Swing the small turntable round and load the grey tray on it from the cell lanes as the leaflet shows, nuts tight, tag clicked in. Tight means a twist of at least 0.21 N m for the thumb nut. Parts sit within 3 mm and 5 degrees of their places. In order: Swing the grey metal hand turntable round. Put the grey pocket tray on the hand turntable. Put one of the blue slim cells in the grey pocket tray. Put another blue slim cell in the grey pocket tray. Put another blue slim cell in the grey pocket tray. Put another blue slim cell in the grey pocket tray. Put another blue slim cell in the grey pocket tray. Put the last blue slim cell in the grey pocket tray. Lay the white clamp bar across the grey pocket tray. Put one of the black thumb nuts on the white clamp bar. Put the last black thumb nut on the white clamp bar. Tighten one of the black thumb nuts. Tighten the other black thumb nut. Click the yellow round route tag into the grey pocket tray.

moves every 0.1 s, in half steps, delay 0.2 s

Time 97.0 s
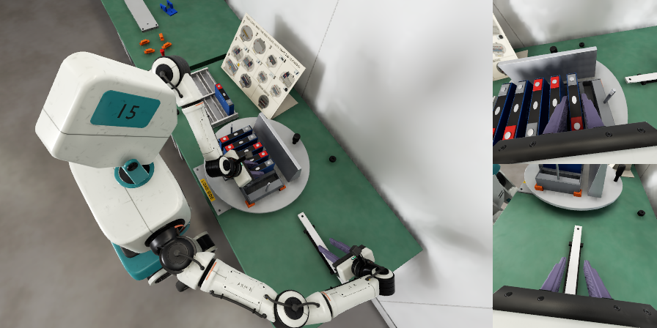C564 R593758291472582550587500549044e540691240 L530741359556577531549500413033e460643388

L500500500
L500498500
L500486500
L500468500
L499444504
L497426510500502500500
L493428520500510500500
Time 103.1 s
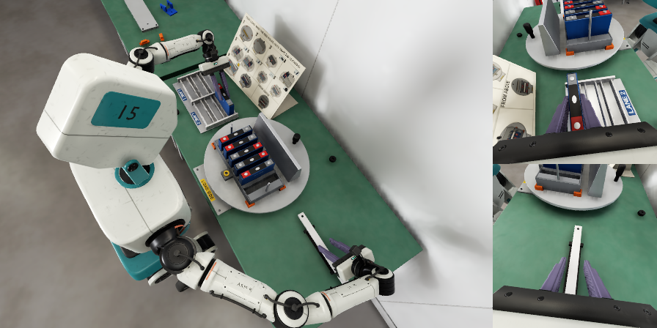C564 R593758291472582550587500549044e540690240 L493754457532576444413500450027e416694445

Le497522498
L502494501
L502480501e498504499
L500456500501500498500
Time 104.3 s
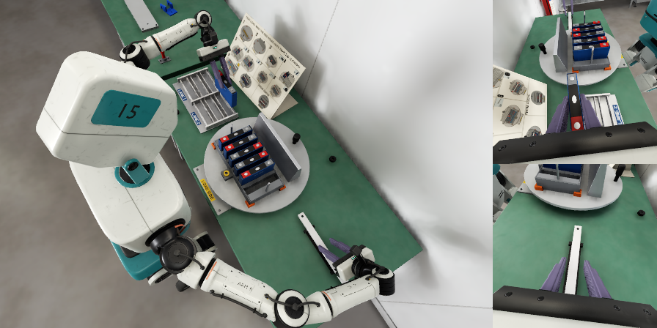C564 R593758291472582550587500549044e540690240 L496726450537577448419500442027e407688447

L535458412497466498500
L535458412497466498500
L537460413498464499500
L538458412498464499500
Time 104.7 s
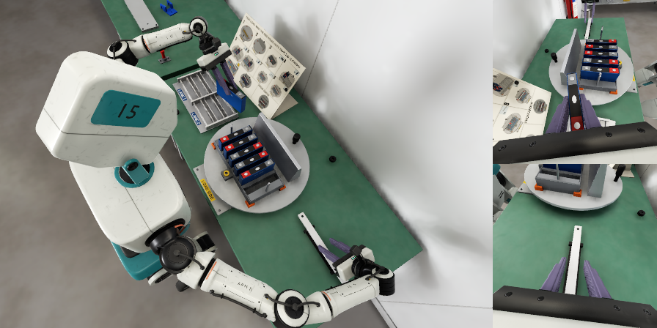C564 R593758291472582550587500549044e540690240 L504717433549577459436500423027e399686447

L536460411498464499500
L535462412498464499500
L534466414497464498500
L532470413497464498500
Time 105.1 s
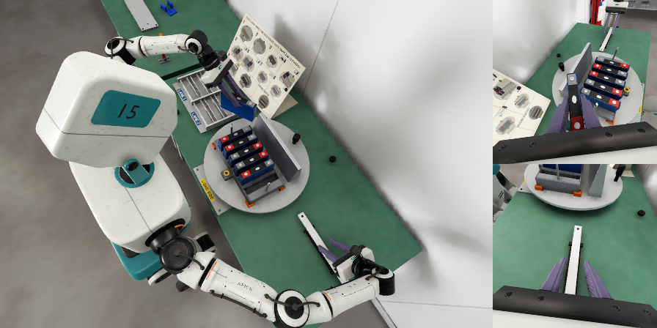C564 R593758291472582550587500549044e540690240 L512710413559577475460501408027e404680447

L532476413498466499500
L531482414498466499500e585450470
L531486414498464499500e590444459
L531486414498464499500e597444446
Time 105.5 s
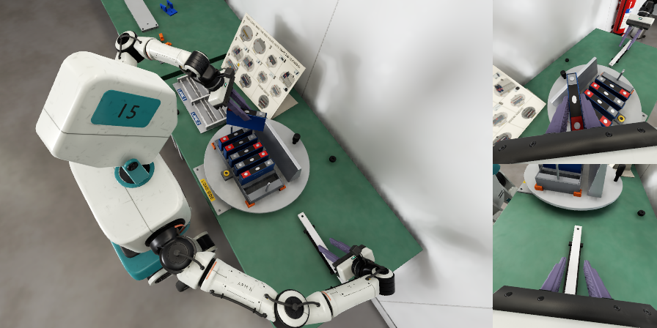C564 R593758291472582550587500549044e540690240 L519705394564577492486501401027e420671442

L531488414498464499500e599448433
L530488413497464498500e595448418
L528488415500464497500
L527490416500464497500
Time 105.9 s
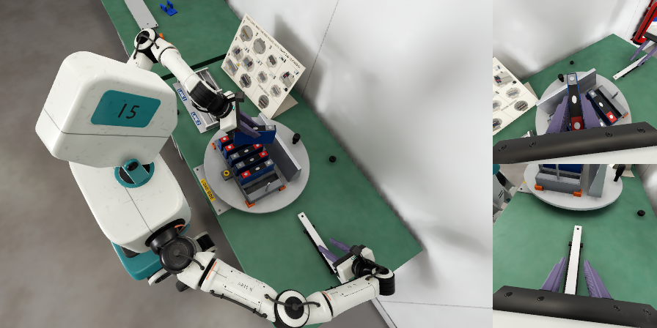C564 R593758291472582550587500549044e540690240 L526704376563577509514501401027e442659427

L525498420500466497500
L524508428498472499500
L518526444498478499500
L512548459500484497500
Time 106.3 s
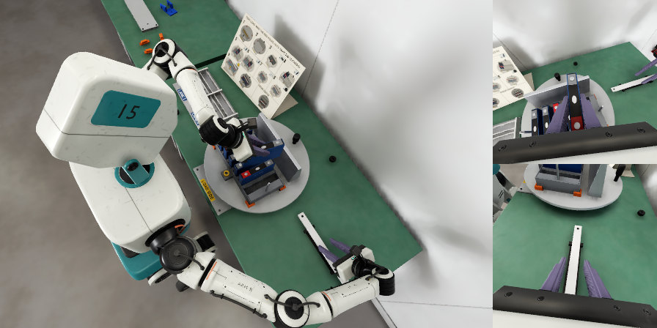C564 R593758291472582550587500549044e540690240 L532703358559576526540501408027e459653404

L506570477500492497500
L503578490500496500500
L500574497
L497558498500500500500
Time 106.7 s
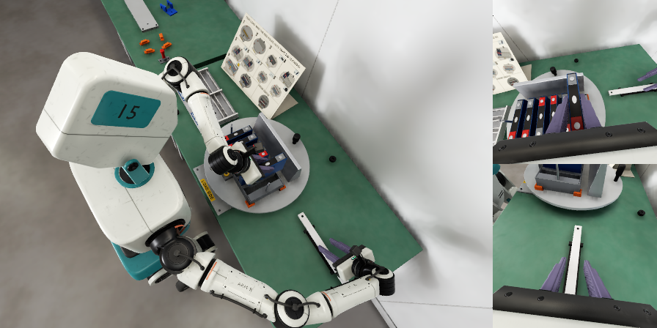C564 R593758291472582550587500549044e540690240 L535716350557576532549499413027e466658396

L496538499
L497518500
L498506499
hold
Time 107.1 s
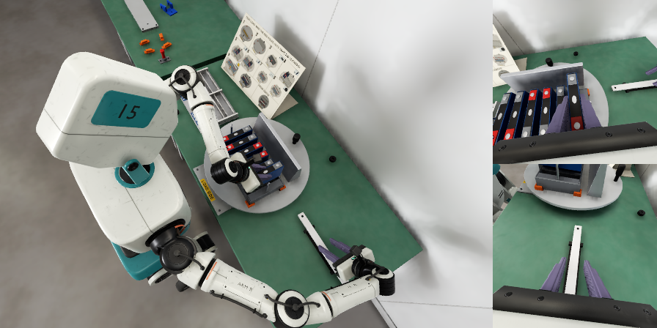C564 R593758291472582550587500549044e540690240 L535728350556576532550500413027e468663396

L498494499
hold
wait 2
L497506498
L496516499501502498500
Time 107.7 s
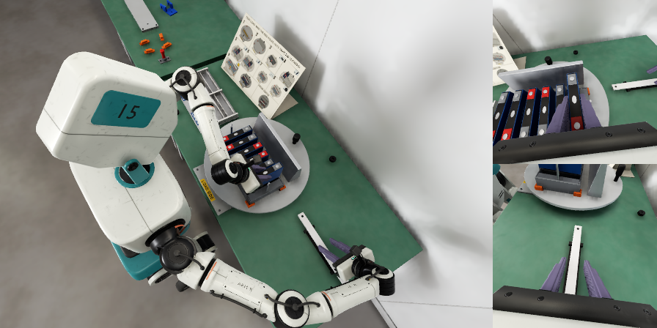C564 R593758291472582550587500549044e540690240 L535729350556576532550500413027e468663396

L497522498
L497520500
L497526498
L500530500
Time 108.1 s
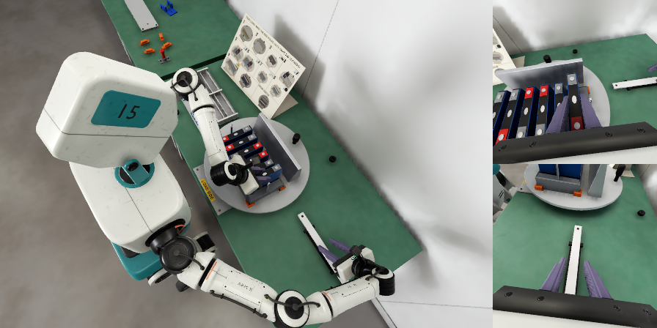C564 R593758291472582550587500549044e540690240 L535733350557576532549500413027e468665396

L498526499
L498518499
L497508500
L497500500
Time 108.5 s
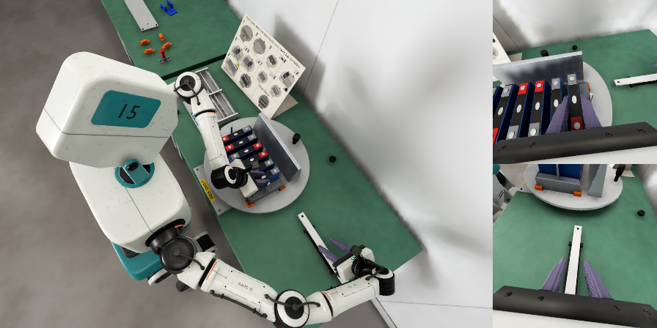C564 R593758291472582550587500549044e540690240 L535740350557576532549500413027e470669396

hold
hold
L500500500500500500510
L500500500500500500506
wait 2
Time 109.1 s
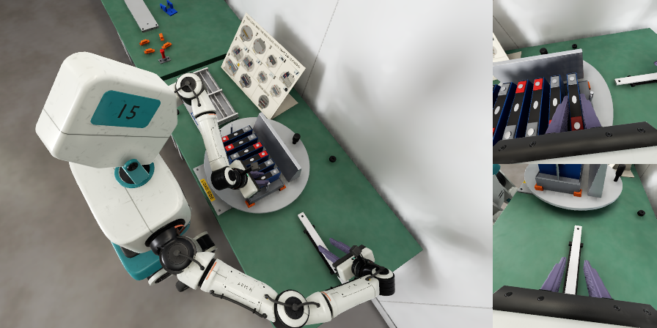C564 R593758291472582550587500549044e540690240 L535741350557576532549500413027e470669396

hold
hold
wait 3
R500512500
R500526500499498502500
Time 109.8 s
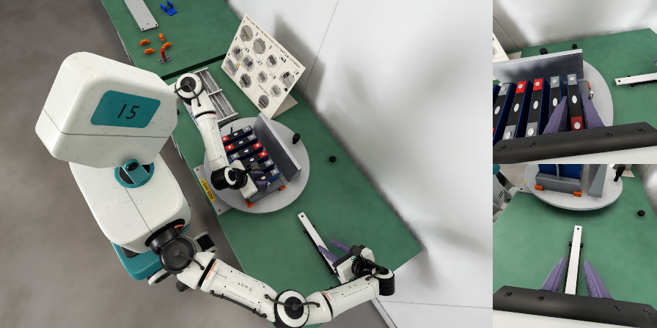C564 R593758291472582550587500549044e540690240 L535741350557576532549500413033e470669396

R500536500
R500540500
R498536499
R500526500
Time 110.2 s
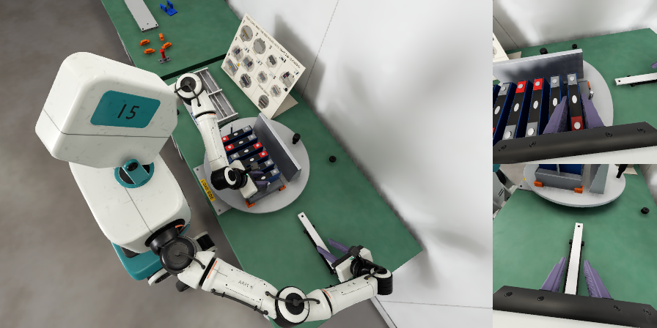C564 R593764291471582550587501550044e541693243 L535741350557576531549500413033e470669396

R500514500
hold
hold
R500498500500500500460
